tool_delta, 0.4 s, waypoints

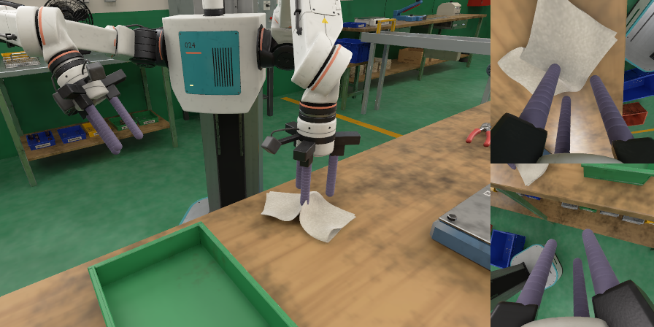R -247 250 584, 52 82 -24, 0 -29 -96, 50. L 122 351 548, 0 100 0, -50 0 87, 57. Camera 1198, -1 46 89, 100 3 0

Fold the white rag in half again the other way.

R500500500 L500501515500500500500
